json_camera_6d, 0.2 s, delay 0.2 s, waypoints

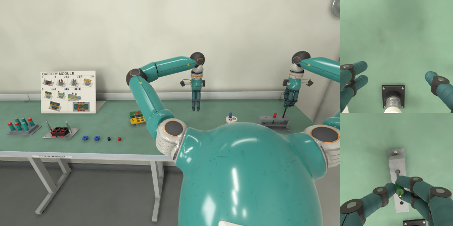R 622 -50 971, 5 86 51, -15 51 -84, 1, tips 0 -9 145, 12 9 146, -12 10 146. L 141 -51 985, 5 86 51, 15 -52 84, 85, tips 0 52 146, 12 -50 146, -12 -50 146. Camera 645, -5 -86 -51
{"right": {"position": [0.622, -0.050, 0.971], "rotation": [0.987, 0.034, -0.160, -0.154, 0.512, -0.845], "gripper": 0.001, "thumb": [0.000, -0.009, 0.145], "index": [0.012, 0.009, 0.146], "middle": [-0.012, 0.010, 0.146]}, "left": {"position": [0.141, -0.051, 0.985], "rotation": [-0.988, -0.030, 0.153, 0.146, -0.515, 0.845], "gripper": 0.085, "thumb": [0.000, 0.052, 0.146], "index": [0.012, -0.050, 0.146], "middle": [-0.012, -0.050, 0.146]}}

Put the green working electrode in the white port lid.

{"right": {"position": [0.616, -0.090, 0.949], "rotation": [0.986, 0.034, -0.161, -0.155, 0.513, -0.844], "gripper": 0.000, "thumb": [0.000, -0.001, 0.142], "index": [0.012, 0.003, 0.144], "middle": [-0.012, 0.003, 0.143]}, "left": {"position": [0.142, -0.051, 0.985], "rotation": [-0.988, -0.030, 0.153, 0.146, -0.515, 0.845], "gripper": 0.085, "thumb": [0.000, 0.052, 0.145], "index": [0.012, -0.051, 0.146], "middle": [-0.012, -0.051, 0.146]}}
